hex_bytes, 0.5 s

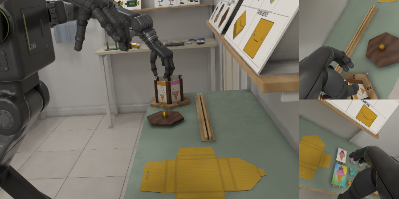R -112 96 699, 0 100 0, 94 0 -33, 96, tips 15 -12 123, 21 106 124, 4 106 125, -13 107 122, -28 104 102. L 19 322 1310, -8 99 6, -82 -10 57, 36, tips 15 -21 124, 24 -72 125, 7 -72 125, -10 -40 66, -21 -39 60. Camera 1259, -3 31 95, 100 9 0

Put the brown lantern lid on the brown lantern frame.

7FC803802800800800000800800800800800800800800800800800800800800800AF56069348A18383F2A05800800800800800800800800800800800800800800800
